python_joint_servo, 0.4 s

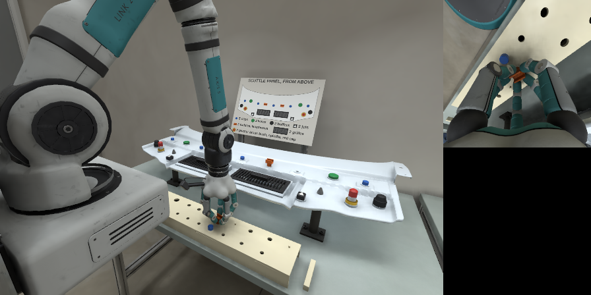R joints 10 30 137 0 12 2, 401 -59 68, 2 0 -100, 98 -21 2, 21, tips 0 -16 147, 21 -7 147, 11 16 147, -11 16 147, -20 -7 148. Torso joints 752. Base. Camera -66 -357 485, 80 50 -33, 53 -85 1
arm.servo_j([0.174, 0.525, 2.386, 0.002, 0.213, 0.032])
arm.gripper.move(0.021)
arm.move_thumb(0.000, -0.016, 0.147)
arm.move_index(0.021, -0.007, 0.147)
arm.move_middle(0.011, 0.016, 0.147)
arm.move_ring(-0.011, 0.016, 0.147)
arm.move_little(-0.020, -0.007, 0.148)
torso.move(0.752)
base.move(0.000, 0.000, 0.000)

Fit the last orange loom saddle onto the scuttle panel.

arm.gripper.move(0.000)
arm.move_thumb(0.000, -0.011, 0.144)
arm.move_index(0.011, -0.004, 0.143)
arm.move_middle(0.004, 0.006, 0.143)
arm.move_ring(-0.005, 0.007, 0.142)
arm.move_little(-0.009, -0.002, 0.143)
